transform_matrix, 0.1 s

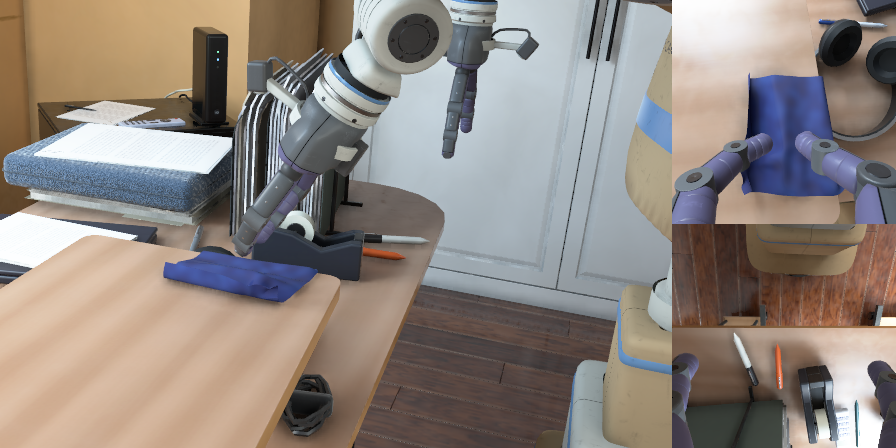R 339 -72 951, 0 0 -100, 0 100 0, 126, tips 0 -74 146, 0 74 147. L 451 371 941, 50 -2 -87, -4 -100 -1, 17, tips 0 17 146, 0 -16 147. Camera 192 1032 1222, 25 -90 -35, -95 -29 7
right matrix: -1.000 0.001 -0.003 0.339 0.001 1.000 -0.002 -0.072 0.003 -0.002 -1.000 0.951; gripper: 0.126; thumb: 0.000 -0.074 0.146; index: 0.000 0.074 0.147
left matrix: 0.867 -0.040 0.496 0.451 -0.038 -0.999 -0.016 0.371 0.496 -0.005 -0.868 0.941; gripper: 0.017; thumb: 0.000 0.017 0.146; index: 0.000 -0.016 0.147

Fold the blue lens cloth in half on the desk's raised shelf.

right matrix: -1.000 0.001 -0.002 0.339 0.001 1.000 -0.001 -0.072 0.002 -0.001 -1.000 0.951
left matrix: 0.866 -0.055 0.496 0.451 -0.047 -0.998 -0.029 0.369 0.497 0.002 -0.868 0.942; index: 0.000 -0.016 0.146
